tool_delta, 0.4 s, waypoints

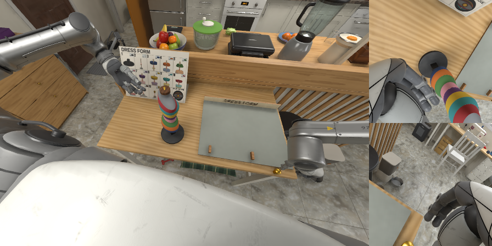R 456 553 106, 0 100 0, 98 0 -17, 44, tips 14 21 134, 25 81 135, 7 81 135, -11 44 71. L -181 356 387, 78 10 -62, 6 -99 -9, 27, tips 14 -24 135, 25 -68 137, 7 -66 137, -11 -43 72. Base. Camera 656, 0 86 52, 100 0 0

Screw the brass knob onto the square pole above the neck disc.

R502496574500500499501t500500500i500499500m500500500r500500500 L500500500500500500501t500500500i500500500m500500500r500500500 B500500500
